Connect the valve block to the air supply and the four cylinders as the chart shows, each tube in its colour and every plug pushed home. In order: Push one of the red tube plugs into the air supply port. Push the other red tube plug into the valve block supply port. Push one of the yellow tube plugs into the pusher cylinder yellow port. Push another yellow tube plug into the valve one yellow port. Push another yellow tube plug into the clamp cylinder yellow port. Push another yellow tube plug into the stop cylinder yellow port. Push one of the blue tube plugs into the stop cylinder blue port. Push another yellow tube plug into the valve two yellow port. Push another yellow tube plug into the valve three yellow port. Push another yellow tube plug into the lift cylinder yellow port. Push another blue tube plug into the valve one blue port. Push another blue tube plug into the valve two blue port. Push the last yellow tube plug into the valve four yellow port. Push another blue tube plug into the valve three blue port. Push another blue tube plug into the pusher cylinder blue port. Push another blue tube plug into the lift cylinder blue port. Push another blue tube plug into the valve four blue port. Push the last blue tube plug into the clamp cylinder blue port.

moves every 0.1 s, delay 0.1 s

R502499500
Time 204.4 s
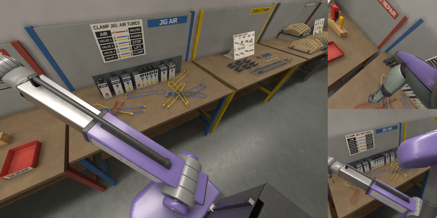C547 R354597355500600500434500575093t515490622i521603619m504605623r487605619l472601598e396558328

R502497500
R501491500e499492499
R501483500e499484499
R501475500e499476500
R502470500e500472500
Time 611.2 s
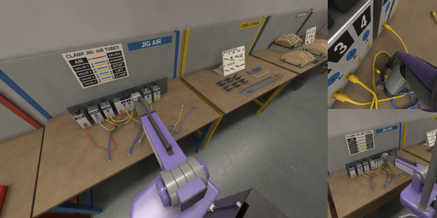C547 R440700430445583493574553542000t519537604i519558604m507532570r492529564l483531556e459640397

R490494521491494495500
R490494520491495495500
R492495517494496496500
R494497513495497497500
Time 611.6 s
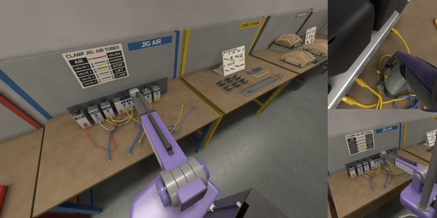C547 R437698436451585479574553541000t519537604i519558604m507532570r492529564l483531556e452638411

R497499508
R499499504
hold
hold
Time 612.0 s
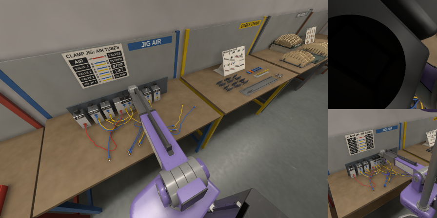C547 R435698439453585476574553541000t518537604i519558604m507532570r492529564l483531556e451637414

Rt501515487i503486491
hold
hold
hold
hold
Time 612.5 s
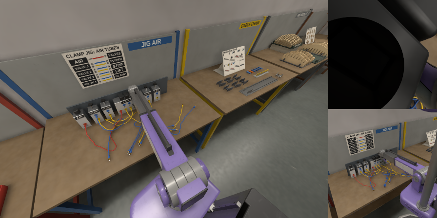C547 R435698439453585476574553541000t519537604i519558604m507532570r492529564l483531556e451637414

hold
hold
R500499500
R500499501
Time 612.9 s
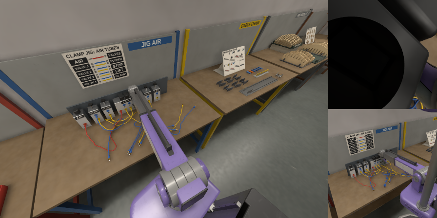C547 R435698439453585476574553541000t519537604i519558604m507532570r492529564l483531556e451638414

R500499501
R499499502
R499499502
R499499503
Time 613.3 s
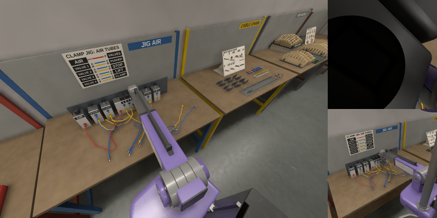C547 R435698440453585476574553541000t519537605i519558604m507532570r492529564l483531556e450638415

R499499502
hold
R499499501
Rt502516486i503486492
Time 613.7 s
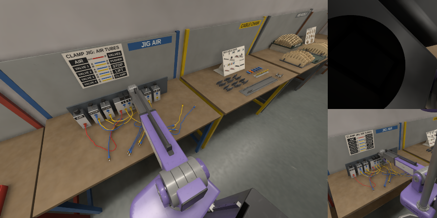C547 R434698441453585476574553541000t518537604i519558604m507532570r492529564l483531556e450638416

hold
hold
hold
hold
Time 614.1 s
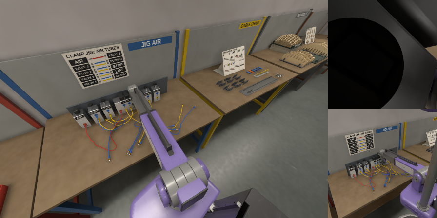C547 R434698441453585476574553541000t518537605i519558604m507532570r492529564l483531556e450638416

hold
hold
R501500499
R502499498
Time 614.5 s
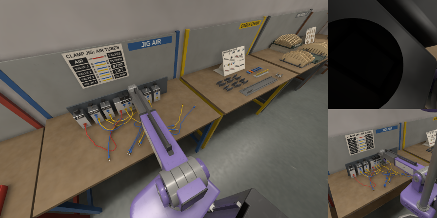C547 R434698441453585476574553541000t518537605i519558604m507532570r492529564l483531556e450638416

hold
R502497500
R502497501
hold
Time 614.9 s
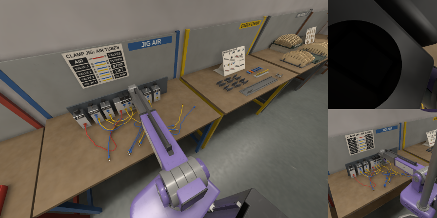C547 R435698441453585476574553541000t518537605i519558604m507532570r492529564l483531556e451637415

hold
Rt501516485i503487493
hold
hold
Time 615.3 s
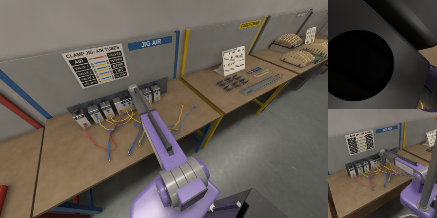C547 R435698441453585476574553541000t518537605i519558604m507532570r492529564l483531556e451637415

hold
hold
hold
hold
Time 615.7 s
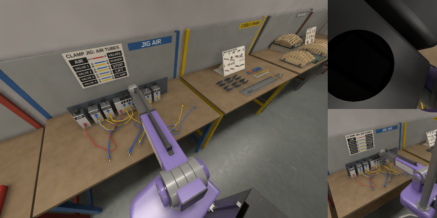C547 R435698441453585476574553541000t518537605i519558604m507532570r492529564l483531556e451637415

hold
hold
R500498500
R499498501
R499498502
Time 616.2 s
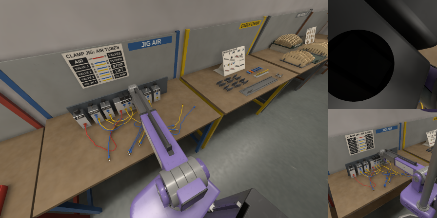C547 R435697441453585476574553541000t518537605i519558605m507532570r492529564l483531556e450637416

R499498503
R499499503
hold
R500500501
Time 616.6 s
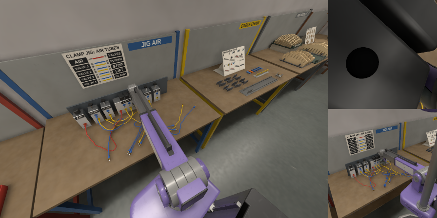C547 R434697442453585476574553541000t517537604i519559605m507532570r492529564l483531556e450637417

hold
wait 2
R499499501
R499499502
R499500503
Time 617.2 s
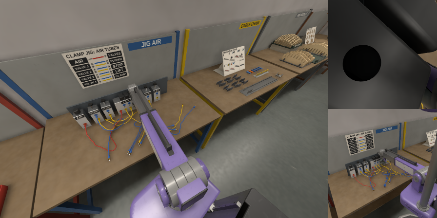C547 R434697442453585476574553541000t517537604i519559605m507532570r492529564l483531556e450637417

R499500503
hold
hold
Rt503516484
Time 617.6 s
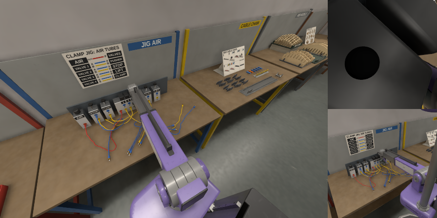C546 R434697442453585476574553541000t517538604i519559605m507532570r492529564l483531556e450637417

R498500503
hold
hold
R499500502
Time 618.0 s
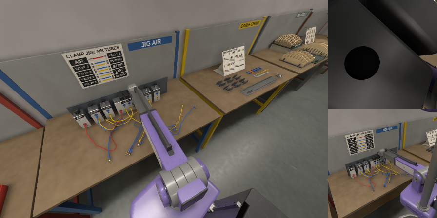C546 R434697442453585476575553541000t516538604i519559605m507532570r492529564l483531556e450637417

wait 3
R497500502
R496500502
R496500502498499499500
R497499503497498498500
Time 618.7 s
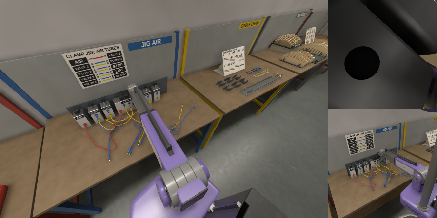C546 R434697442453585476575553540000t516538604i518559605m507532570r492529564l483531556e449637418

R497499502497500499500
R497500502499502500500
R497501502502502501500
R497501503504499502500
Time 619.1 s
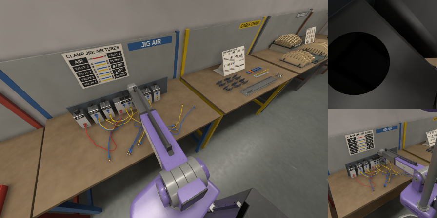C547 R434697442454585474576553538000t516538604i518560605m507532570r492529564l483531556e448637419

R497501503505497503500
R498501503504497503500t505515485
R497501502502500502500
R496500502501502500500
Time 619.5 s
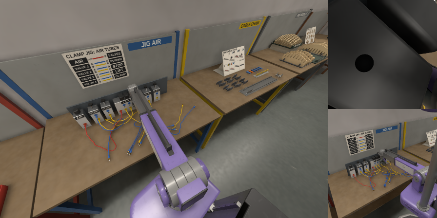C546 R434697443451585478573553543000t517538604i518560605m507532570r492529564l483531556e450637416

R496500503498502499500
R497499503497499498500
hold
hold
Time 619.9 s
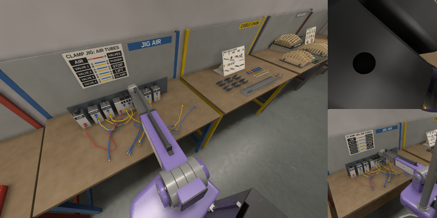C546 R433697443452585477575553540000t518538603i518560606m507532570r492529564l483531556e449637418

R497500503
hold
hold
hold
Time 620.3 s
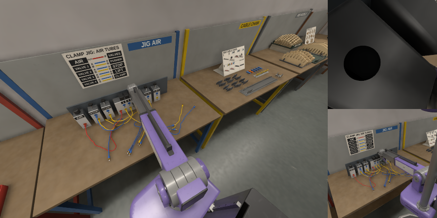C546 R433697443453585476575553541000t518538603i518560606m507532570r492529564l483531556e449637418

hold
hold
hold
hold
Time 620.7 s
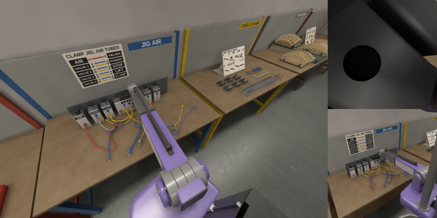C546 R433697443453585476574553541000t518538603i518560606m507532570r492529564l483531556e449637418

Rt503514486
hold
R497501503
R497502503501501501500
R496502503503502502500
R497502503504500502500
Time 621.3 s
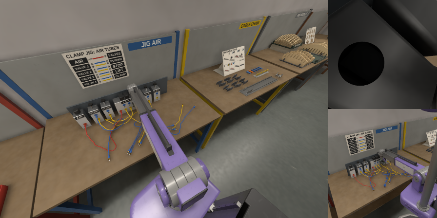C546 R433697443452585478575553540000t518538603i518560606m507532570r492529564l483531556e449637417

R498501504502496501500
R498500504499496499500
R497500504497499498500
R496499504495502497500
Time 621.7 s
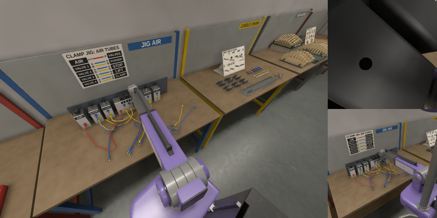C546 R433697443452585478573553543000t518538603i518560606m507532570r492529564l483531556e449637418

R496499504494503497500
R496499504495500498500t501512491i504482486
R497499505497496498500
R498500505498496499500
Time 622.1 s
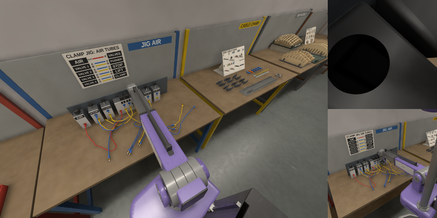C546 R433697444453585476575553539000t518538603i519560605m507532570r492529564l483531556e448637419

R497500504500498500500
R497501504500500501500
hold
hold
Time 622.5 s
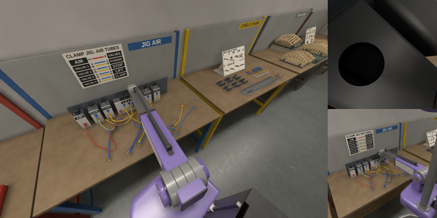C546 R433697444452585478574553541000t517537604i519559604m507532570r492529564l483531556e449637418

hold
hold
hold
hold
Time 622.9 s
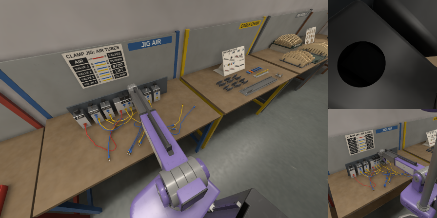C546 R433697444452585478574553541000t517537604i519559604m507532570r492529564l483531556e449637418

hold
R500500499
R502499495
R502499495
Rt501514490i503484489
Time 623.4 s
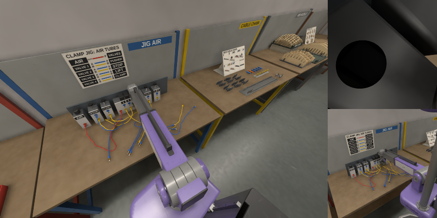C547 R433697442452585477574553541000t519537604i520558604m507532570r492529564l483531556e449637417

R501499497
hold
hold
hold
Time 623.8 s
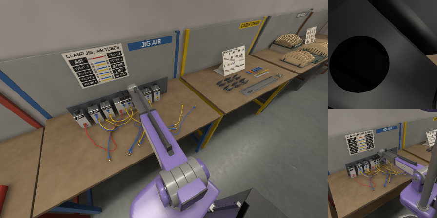C547 R434697442452585476574553541000t520536604i519558604m507532570r492529564l483531556e450637417

R501499499
hold
Rt500515488i503485490
hold
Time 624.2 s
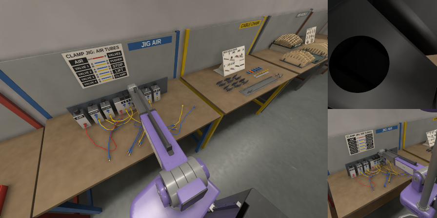C547 R434697442452585476574553541000t520536604i519558604m507532570r492529564l483531556e449637417

R501499499
hold
hold
hold
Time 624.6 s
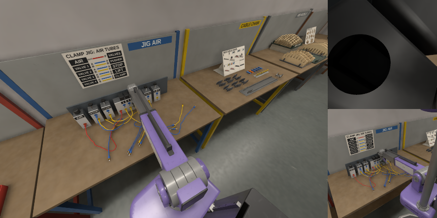C547 R434697442453585476574553541000t520536604i520558604m507532570r492529564l483531556e449637417

Rt499516489i502486491
Rt500508495i501493496r500500499
R501499498t500499500i499500500r500500501l500501500
Ri499501500r499500500l500500499
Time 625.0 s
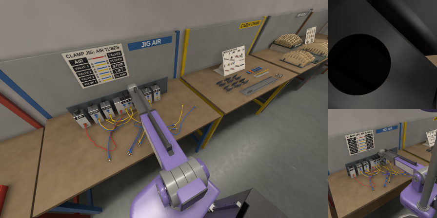C547 R434697442452585476574553541000t520536605i520558604m507532570r492529564l483531556e449637417

Rt500499500i500501500r500500499l500499500
Rt500498500i500502500r500500499l500499500
Rt500498500i500502501l500500501
Rt500495500i499506501m500500502r500500501l500500502
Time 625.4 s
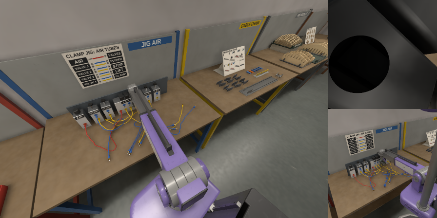C547 R434697442453585476574553541000t520534604i519560604m507532570r492529564l483530556e450637417

Rt499492500i499510502m500501508r500500503l500501508
Rt498493501i498512502m500502509r499501509l500500507
Ri499506501m500502509l500501510
Rt498499500i499501500m500503509l500501505
